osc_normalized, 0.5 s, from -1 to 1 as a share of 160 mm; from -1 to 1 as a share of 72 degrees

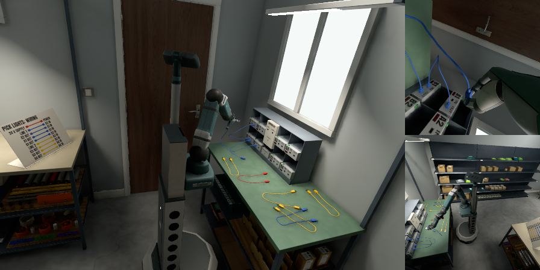R 526 449 296, 91 11 -39, -13 99 0, 1, tips 16 37 124, 15 62 126, 7 45 63. Base. Camera -328 -1076 918, 31 85 -41, 95 -30 10

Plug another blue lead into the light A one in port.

[0.649, 0.332, -0.232, -0.003, 0.127, -0.075, 1.00, -0.001, 0.009, -0.004, 0.003, -0.009, -0.003, 0.000, 0.000, 0.000, 0.000, 0.000, 0.000]
